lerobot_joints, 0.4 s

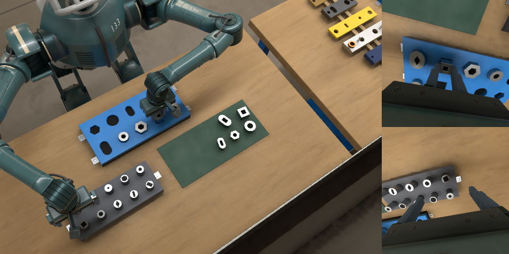R joints 106 43 -96 69 -81 98 -154, 556 -309 132, 0 0 -100, 1 -100 0, 110. L joints 103 29 -96 114 -79 86 -95, 373 67 64, -1 0 -100, 1 -100 0, 27. Torso joints 254. Base. Camera 882 -210 1253, -31 27 -91, 53 84 6
{"right_j1.pos": 105.9, "right_j2.pos": 42.7, "right_j3.pos": -96.4, "right_j4.pos": 69.4, "right_j5.pos": -80.6, "right_j6.pos": 98.4, "right_j7.pos": -153.8, "right_grip.pos": 100, "left_j1.pos": 102.9, "left_j2.pos": 29.2, "left_j3.pos": -95.9, "left_j4.pos": 114.3, "left_j5.pos": -79.2, "left_j6.pos": 85.9, "left_j7.pos": -95.2, "left_grip.pos": 25, "t1.pos": 254.2, "forward.pos": 0.0, "left.pos": 0.0, "turn_left.pos": 0.0}

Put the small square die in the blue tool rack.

{"right_j1.pos": 105.9, "right_j2.pos": 42.7, "right_j3.pos": -96.4, "right_j4.pos": 69.4, "right_j5.pos": -80.6, "right_j6.pos": 98.4, "right_j7.pos": -153.8, "right_grip.pos": 100, "left_j1.pos": 102.4, "left_j2.pos": 29.2, "left_j3.pos": -96.2, "left_j4.pos": 114.5, "left_j5.pos": -79.9, "left_j6.pos": 85.5, "left_j7.pos": -95.1, "left_grip.pos": 0, "t1.pos": 254.2, "forward.pos": -0.2, "left.pos": 0.1, "turn_left.pos": 0.0}
